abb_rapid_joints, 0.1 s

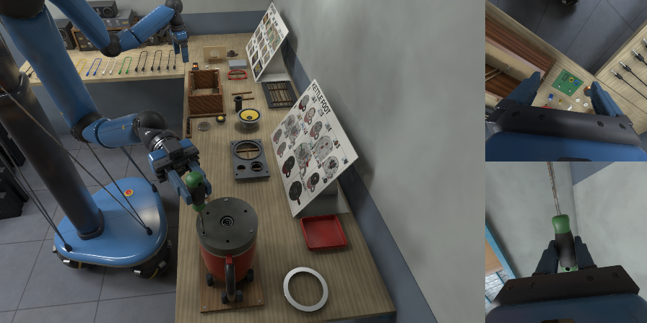R joints 54 3 117 -36 -42 30, 336 -716 379, 22 -97 -9, 97 23 -1, 33. L joints 12 18 97 0 -114 -3, 520 310 170, 0 0 -100, -16 99 0, 94. Torso joints 727. Base. Camera 279 -1103 841, 26 66 -70, 93 -37 0
T_ROB_R: MoveAbsJ [54.1,3.5,116.7,-35.8,-41.6,29.8], vmax, fine, tool0;
T_ROB_R: g_MoveTo 33.1;
T_ROB_L: MoveAbsJ [12.0,17.7,96.6,0.0,-114.4,-2.8], vmax, fine, tool0;
T_ROB_L: g_MoveTo 94.0;
Set_torso [726.6];
Set_base [0.0,0.0,0.0];

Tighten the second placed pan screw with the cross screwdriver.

T_ROB_R: MoveAbsJ [48.9,6.4,112.9,-53.2,-50.8,44.1], vmax, fine, tool0;
T_ROB_R: g_MoveTo 26.6;
T_ROB_L: MoveAbsJ [11.9,17.7,96.7,0.0,-114.4,-2.8], vmax, fine, tool0;
Set_base [0.1,-0.1,0.0];
